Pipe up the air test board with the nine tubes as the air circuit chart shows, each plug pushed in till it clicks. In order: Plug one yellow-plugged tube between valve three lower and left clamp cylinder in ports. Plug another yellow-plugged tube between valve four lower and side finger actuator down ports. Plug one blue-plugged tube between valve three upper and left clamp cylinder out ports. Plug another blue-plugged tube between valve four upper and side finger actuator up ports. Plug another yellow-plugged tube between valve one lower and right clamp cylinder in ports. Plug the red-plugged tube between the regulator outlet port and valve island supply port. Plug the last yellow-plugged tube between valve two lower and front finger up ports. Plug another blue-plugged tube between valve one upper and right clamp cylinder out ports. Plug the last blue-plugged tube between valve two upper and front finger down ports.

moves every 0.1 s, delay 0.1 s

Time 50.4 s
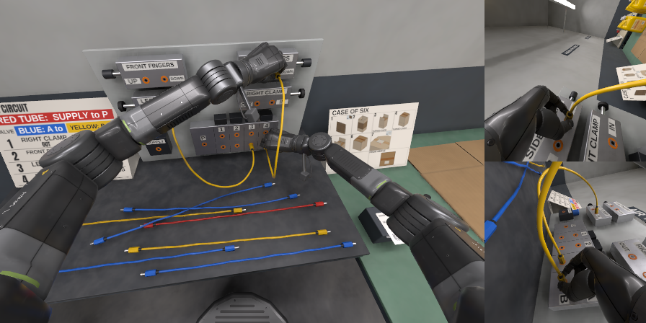C548 R522634393473568569406466497001t514535624i517558625m507545563r490543556l478542551e591596296 L524563393535554577424564489002t516465624i517442625m507455563r490457556l478458551e424570316 E500548

R499499497 L500498497e498502499
R499499496 L499498496
L499498496
L499498497
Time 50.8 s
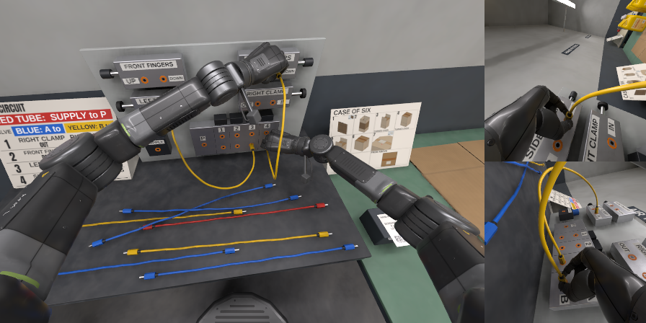C548 R523634389474567569406466498001t512535624i516558625m507545563r490543556l478542551e594596291 L524563390534554577425565488001t515465624i516442625m507455563r490457556l478458551e424571312 E500548

Rt508533484i507467482m500500499 Lt505466483i506532482m500500499
Rt506526489i505474487m500500498r500501499l500501499 Lt504473489i504525488m500500498r500499499l500499499
Rt505518493i503481492 Lt503479492i503520491
Rt503510497i502490496m499500500 Lt501489497i501511497m499500500
Rt500501500i500499500m500500501r500499501l500499501 Lt500499500i500501500m500500501r500501501l500501501
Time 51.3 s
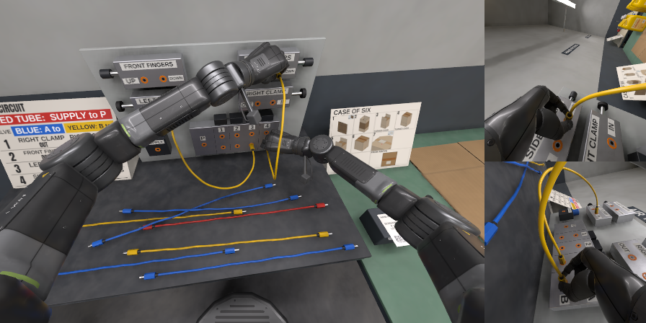C549 R523634389474567569406466498002t512535624i516558625m507545561r490543555l478542550e595596291 L524563390534554577425565488002t514466624i516442625m507455561r490456555l478457550e424572312 E500548

Rt500499500i500501500r500499501 Lt501500500i501499500r500501501l500501501
Ri500501500 Lt501500499i501499499
Rt501499499i500501499 Lt501501499i500498499m500500501
Rt501498500i500502500 Lt501501499i500498500
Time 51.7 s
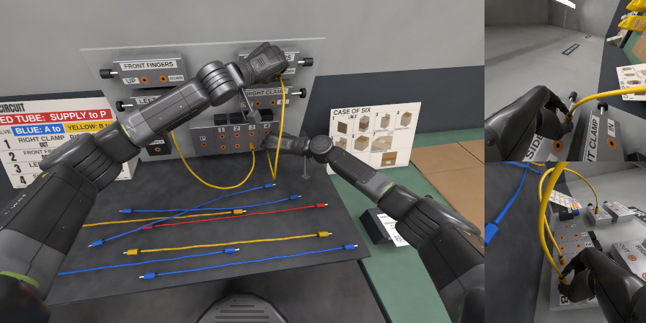C548 R523634389474567569406466498005t512532624i516560626m507545562r490542556l478541551e595596291 L525563390534554577425565488006t514468624i517440625m507455562r490457556l477458551e424572312 E500548

Rt502493500i500508500m500500502r500499503l501498502 Lt501506500i499493501m500500502r500500503l500500502
Ri499507500m500498507r500499504l501498503 Lt501507500i499495500m500503505r500501504l501502505
Rt502496501i499504500m500499505r500499507l501500504 Lt501504500i499496500m499502508r500502507l502503505
Rm499498508r500499505l501499503 Lt500501500m499502508l501501504
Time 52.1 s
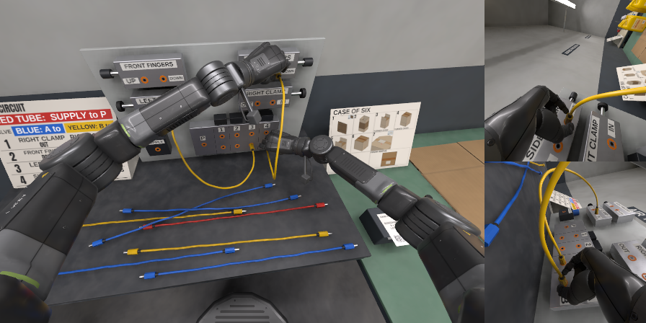C548 R523634389474567569406466498013t513527624i516566625m507545564r490541558l478540552e595596291 L525563390534554577425565488013t515473624i516435625m507455565r490457558l478459553e424572312 E500548

R502493496t501501500m500498504r500499504l500500502 L496495495m500501504r500500504l500500502
R506485491m500499504r500499503l501498503 L491488489m500500502r500500502l500500502
R509479487m500500502r500500502 L487482483m500499502r500500502l501501503
R509477485r500500502l501499502 L487481481m500499502
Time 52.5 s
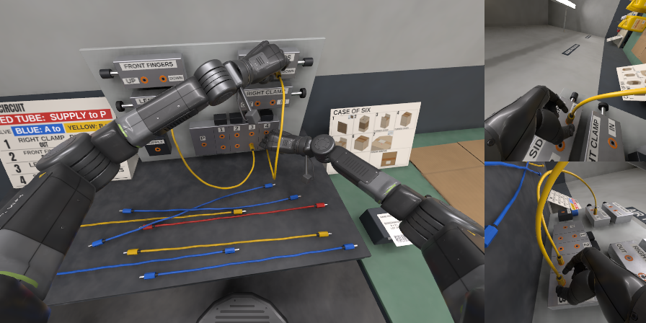C549 R524631388474567569406466498013t515527624i515567626m507542571r490540564l478539556e597595290 L523561388534554577425565488013t515474624i515433625m506458572r490459564l478460557e422571312 E500548

R506482488m499501502l500500502 L489485485r500500502l500500502
R503490494 L494492493r500501501
R500497498 Lm500500501
Rm500501501l500501501
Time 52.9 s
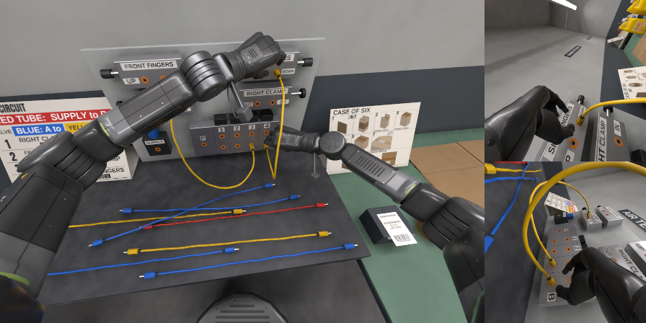C548 R527625384474567569406466498013t515527624i515567626m506543573r490540566l479538559e604591288 L519556383534554577425565488014t515474624i515433625m507457573r490459566l479461560e417569311 E500548

hold
hold
hold
R499498498 L499498497
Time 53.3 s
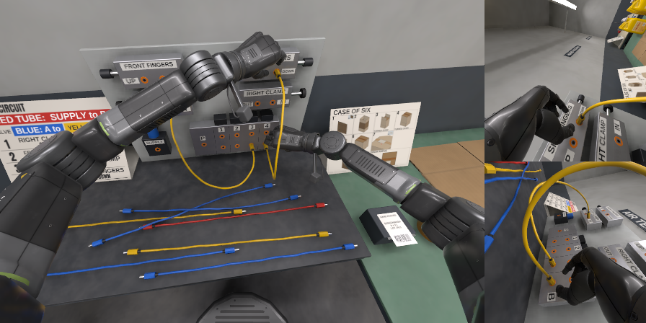C548 R527625383474567569406466498013t515527624i515567626m506543574r490540566l478539560e604591288 L519556383534554577425565488014t515474624i515433625m507457574r490460566l478461560e417569311 E500548

R499498498 L499498497
L499498498
hold
hold
R508500488500502500500t500501500i500497499 L486509486498495502500
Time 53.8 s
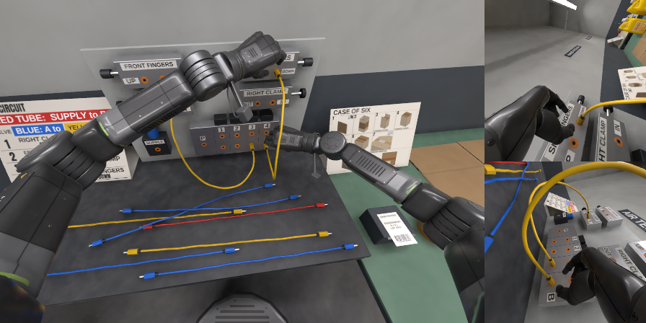C548 R527624383474567569406466498013t515527624i515567626m506544574r490540566l478539560e604590288 L519555383534554577425565488014t515474624i515433625m507457574r490460566l478461560e417569311 E500548

R516501478500504499500t501507499i501491498m500500499r500500499l500500499 L472519473496489504500t501492498i501507498m500500499r500500499l501500499
R521502472499505499500t500502500i500497500m500500501r500501500l501500500e528485480 L463525466495486504500t500499500i499501500m500499500r500500501l501500500
R519501473499506499500t501507498i501493498m500500499r500500499l501500499e526481483 L463524466495486504500t500494499i500505499r499500500l500500499
R518502475499507499500t500497501i500504501m500500501r500500501l500500501e523477486 L463526469495486505500t501487497i502513496m500500498r500499498l500500498
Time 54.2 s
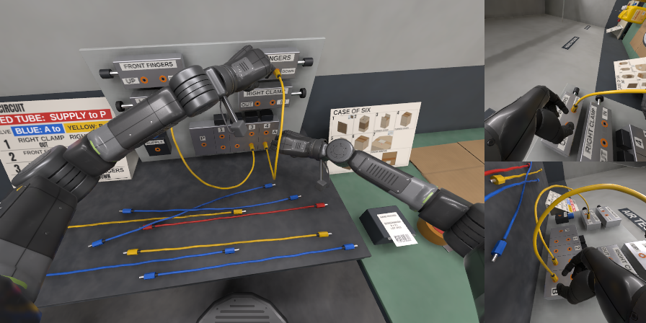C548 R532625376478568570406466502006t515531624i516561624m506543574r490540565l479539559e611587282 L510562374523559578424561476008t515470623i516437624m507457574r490460565l479461559e411577307 E500548

R516503476499507499500e521476487 L463527471494486505500t500502501i500499501m500500501r500499500l500500501
R512501479499506499500e514494483 L466523475495487504500t500498500i500502500m499500500l501500500
R510501482499505499500e508513478 L470520478495489504500t499509503i498490503m500500502r500500502l500500501
R510502484499506499500i499501500e505519477 L473519480496490504500i499495501
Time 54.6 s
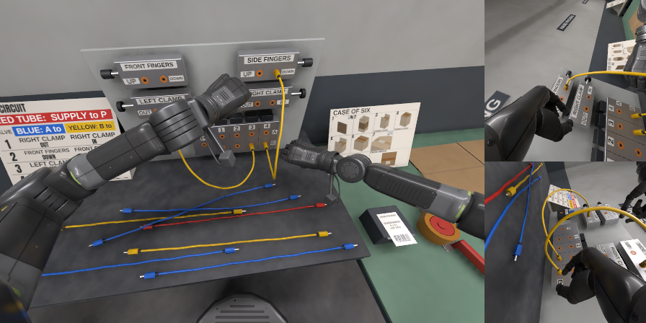C548 R540627368485569571406468512010t515529624i516564625m506544574r490540566l478539560e620580276 L495573363505565576427554458004t515467623i516440624m506456574r490459565l479461559e403583300 E500548

R511502483499508498500e503521475 L469522478495488504500
R510502481498510498500 L464525476494486505500t500502500
R510502480498511498500 L460527476494485505500
R509502482499512497500 L460528477494485505500e483506482
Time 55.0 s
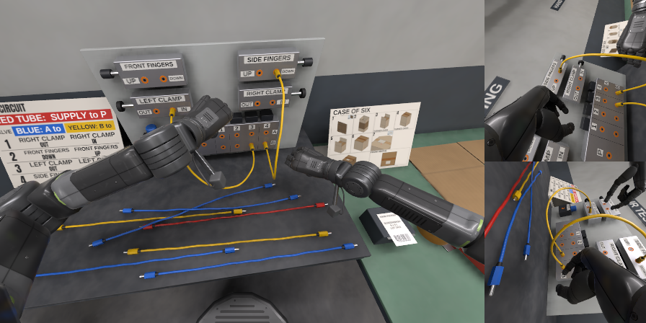C548 R544628361494571570407470522011t515528625i515565625m506544575r490540566l478539560e621589266 L482582355489570571433547443011t515471625i515435625m507456575r490459566l479461559e397587294 E500548

R507503483499513497500 L459529479494485505500e483504481
R506503484499514497500 L459528480494485505500
R504503486498515497500 L458529481494485506500
R502502487498515496500 L458529483494485506500
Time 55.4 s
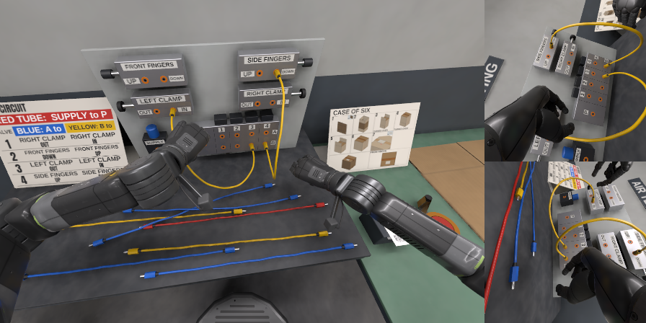C548 R548630354509572569412474539011t515528625i515565625m506544575r490540566l478539560e619599255 L465594346471574561443538427011t515472624i515435625m507456575r490459566l478461559e390589286 E500548

R500503488498516496500 L457529485494484505500
R499503490498517496500 L458529486494484505500
R498503491498518496500 L458529488494485505500e485498480
R496503492497518496500 L458529490494485505500e486496482
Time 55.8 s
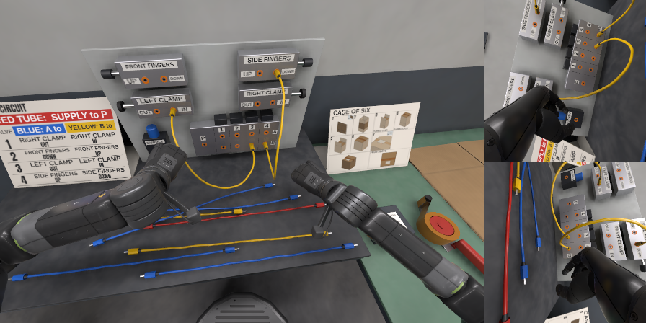C548 R550631349527573562422479559011t515528625i515565625m506544575r490540566l478539560e610610251 L447606339454575547458528414011t515472624i515435625m507456575r490459566l478461559e384591277 E500548

R494503494497519496500 L458529491494485505500e487496482
R493503496497519496500 L460527493494486505500
R492503497498519496500 L461527494494486505500
R491503498498519496500 L462526496494486504500
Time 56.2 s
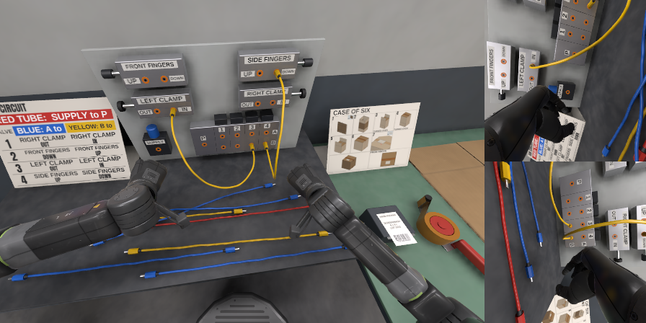C548 R549632346546574550439485578011t515528625i515565625m506544575r490540566l478539560e596621252 L430618335441575530475518405011t515472624i515435625m507456575r490459566l478461559e378589269 E500548

R490503499497518496500 L463525497495487504500
R490503501497518496500 L463524498495488504500
R489503501497519496500 L465524498495488504500
R489502501498518496500e468502521 L468521499496489504500
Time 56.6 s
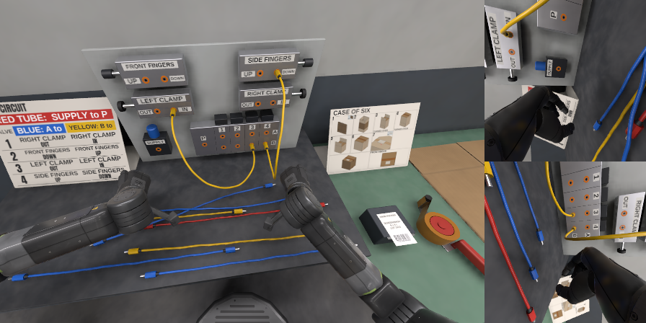C548 R546634344561572533461491592011t515528625i515565625m506544575r490540566l478539560e580628256 L414629333433573512493510401011t515472624i515435625m507456575r490459566l478461559e376589264 E500548

R493501501499511497500e483499517 L480513499497493503500
Re495498508 L493504500499497501500
hold
hold
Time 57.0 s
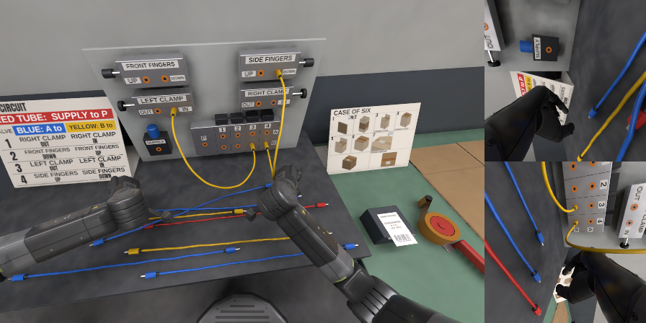C548 R544634344568570521476494597011t515528625i515565625m506544575r490540566l478539560e572628262 L405635332429571502503505400011t515472624i515435625m507456575r490459566l478461559e376589262 E500548

hold
hold
hold
R501500501 L502500501
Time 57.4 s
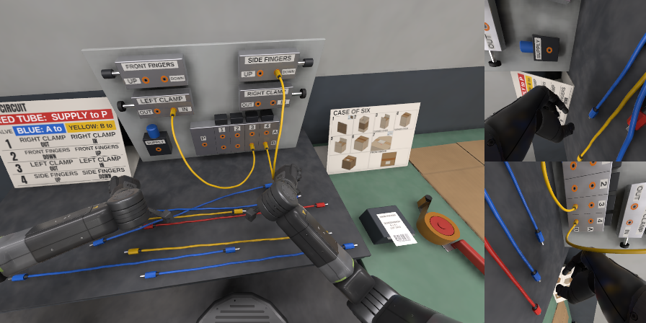C548 R544635344568570521476494597011t515528625i515565625m506544575r490540566l478539560e571628262 L405635332429571502503506400011t515472624i515435625m507456575r490459566l478461559e375589263 E500548

R502501501 L503500502
hold
hold
hold
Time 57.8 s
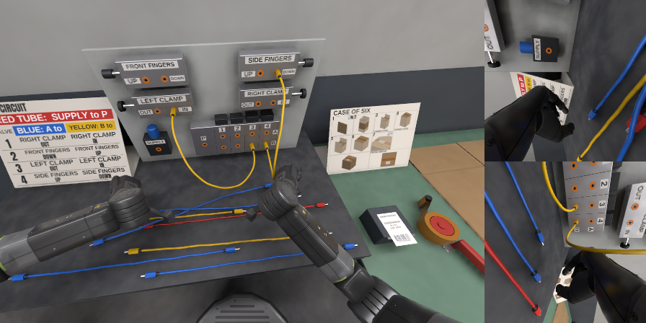C548 R544635345568570521476494597011t515528625i515565625m506544575r490540566l478539560e571628262 L405635333429571502503506400011t515472624i515435625m507456575r490459566l478461559e376589263 E500548

R501511499 L500510499500501500500
R501523500499501501500 L501521500500502501500e502504499
R502528500 L501526500500502501500
R502525500 L501523500
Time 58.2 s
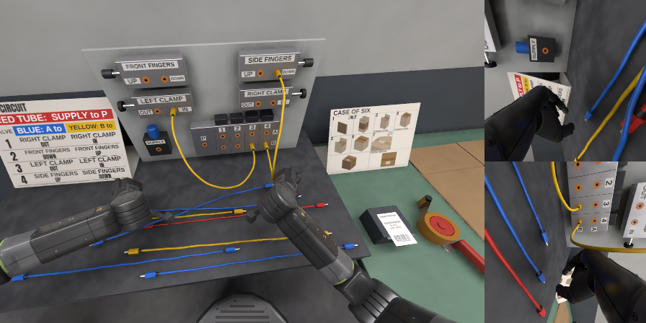C548 R544640345568571520477495597011t515528625i515565625m506544575r490540566l478539560e572629260 L405639333429571502502505400011t515472624i515435625m507456575r490459566l478461559e376590263 E500548

R502522499 L501521500500501500500
R501520499 L502518500500502500500
R501515500 L501514500
R501512500 L501511499
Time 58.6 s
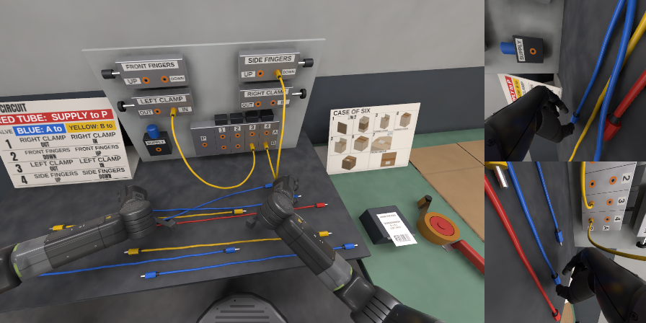C548 R544649345568571520477495597011t515528625i515565625m506544575r490540566l478539560e572629257 L405649333429570504500506400011t515472624i515435625m507456575r490459566l478461559e378593262 E500548

R501506500 L501506500
hold
hold
R502502500t503500500 Lt502500500
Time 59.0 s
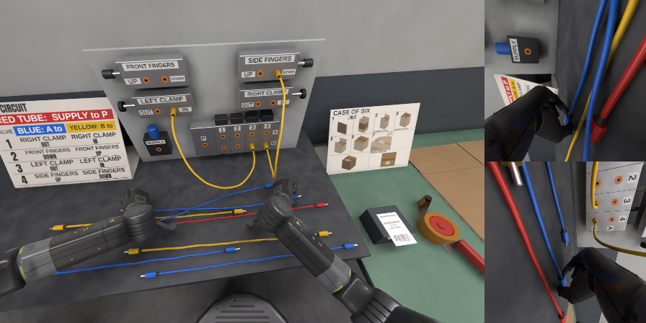C548 R544652345568571520477495597011t513528624i515565625m506544575r490540566l478539560e572630257 L405652333429570504499506400011t513472624i515435625m507456575r490459566l478461559e379594262 E500548

hold
Rt503505500i501496500 Lt502495500i500505500
Rt502505500
Ri500495500 Li501505500
Rt502505500i500495500 Lt502495500i501506500
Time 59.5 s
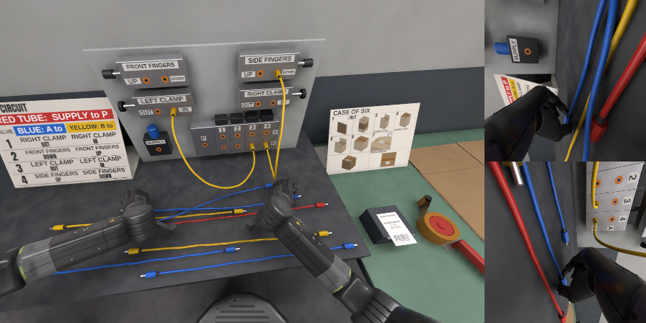C548 R544652345568571520477495597007t513531624i516563625m506544574r490540566l478539560e572630257 L405652333429570504499506400006t513469624i515439626m507456575r490459566l478461559e379594262 E500548

Rt502505500i500495500 Lt502495500
Ri501494500 Lt502499499i500502499
Rt503505498i501494498l501500499 Lt503489497i502511496m500500498r500500498l500500499
Rt504515495i503485494m500500497r500500497l501500498 Lt504480492i504520491m500500497r500500497l501500497
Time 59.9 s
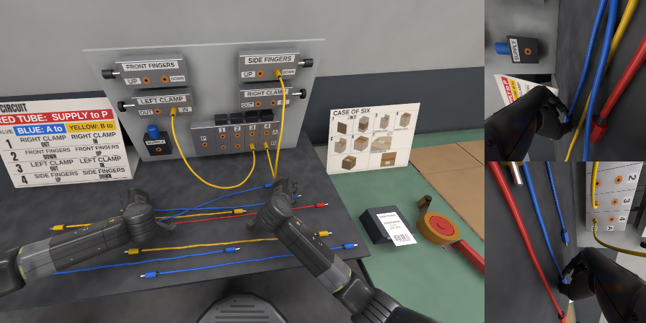C548 R544652345568571520477494597003t513533625i515560626m506544574r490540566l478539560e572630257 L405652333429570504499506400004t513468624i516441626m507456575r490459566l478461559e379594262 E500548

Rt505524490i505476489l501500497 Lt504476491i504523490
Rt505527489i505474488m500500497r500500497 Lt504475490i504525488m500500497r500500497
R501494500m500500497r500500497l501500497 L504494500499501499500m500500497r500500497l501499498
R501480502499498500500t504525490m500500497r500500497 L506480503499504500500m500500497l501500498
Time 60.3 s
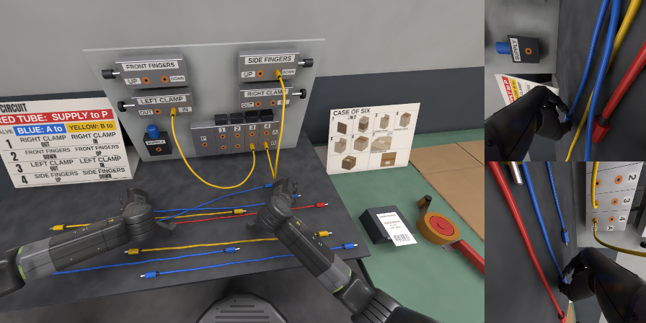C548 R544652345568571520477494597001t513535624i516558625m506544572r490540563l479539557e572630257 L405651333429570505499506400001t513465624i517442625m507456571r490460563l479461556e378594262 E500548

R503466506500494500500t504522491i504478490m500500497r500500497l500500498e510495512 L508466507500507500500t505479492i503522490m500500497r500500497l500500498
R505460509500490500500t503515495i503485494m500500497r500500497l500500498 L511460510500511500500t504487496i502514495m500500497r500500497l500500498
R507460512500488500500t502511497i501488496m500500497l500500498 L513460512500515500500t504490497i501511496m500500497l500500498
R507461514500486500500t503511497m500500497r500501497l500501498 L514461514500517500500m500500497r500499497l500499498e489477502
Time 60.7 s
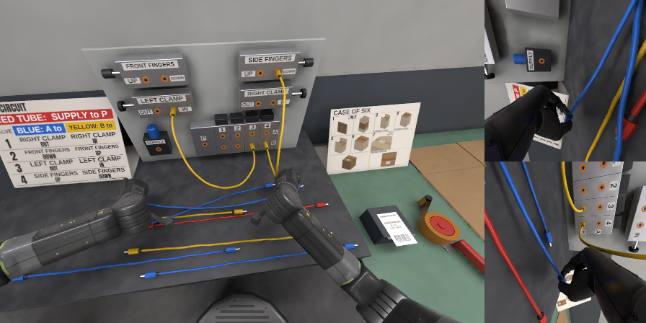C548 R545639347566571526468495594001t513535624i518559625m506544568r490540560l479539554e575628260 L409639336430570512488505401002t513466624i517442625m507456567r490460559l479460554e376590262 E500548

R507464514500484500500t503513496i501487495m500500497l500501498 L515464515500518500500m500500497l500499498
R506467513500483500500t504516495i503484494m500500497 L516468515500519500500m500500497
R505470513500483501500t503519493i503482493r500501499l500501498 L517471515500519500500t501487496i502512495m500499498r499499499l500499499
R503475512500482501500t503522492i503479491m500501498 L517475514500519500500t502485495i503515494
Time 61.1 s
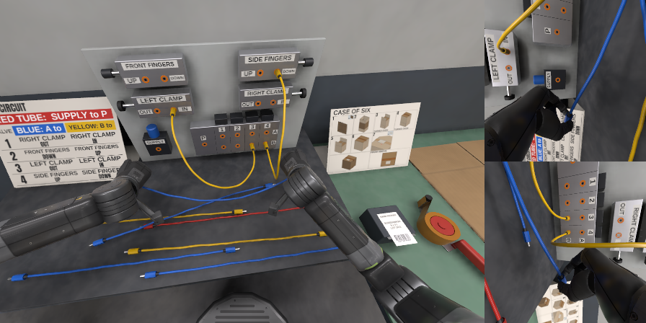C548 R547625354558571540447495585002t514534624i516558625m506544564r490541557l479540552e584623266 L415625343435570530462505407003t515467624i516442625m507456564r491459557l479459552e372581263 E500548

R500479507500482501500t503524491i504477490r499501499l500501499 L517478512501518499500t502482494i503518493r499499499l500499499
R498483500500482501500t504526489i505475488r499501499 L515480511501516499500t502480493i503520492r500499499
R494487490501482502500t503523491i504478490 L514482510501513499500t502482494i503518493m500500499
R490490480501482503500t503519493i503481492r500501499 L512484508500511499500t501489497i502511496r500499499
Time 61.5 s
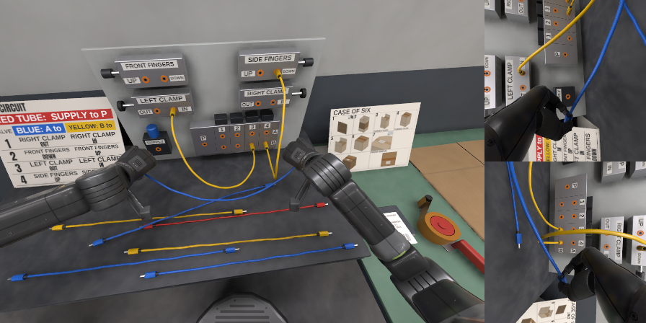C548 R546617356546571554428495569002t514535624i516558625m507545563r490542556l478541551e593617269 L422616349445570545442506419003t514466624i516442625m507455563r490458556l478458551e370576262 E500548

R486494470501482505500t502512497i501488496m500500499r500501499 L510485506500509499500
R482498462501483506500t504514496i501486495 L507485505501508499500
R480501459500483506500t504517494i503483493 L506486504501507498500
R477502459500483506500t504520493i504480492 L506486504501506497500
